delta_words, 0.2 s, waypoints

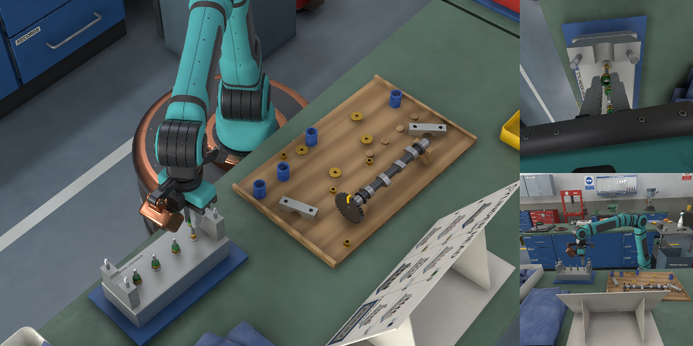R -172 1396 1056, 0 100 0, 80 0 -60, 14. Camera 1533, -2 77 64, 100 2 0

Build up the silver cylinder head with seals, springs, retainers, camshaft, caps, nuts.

R down 11 close 14
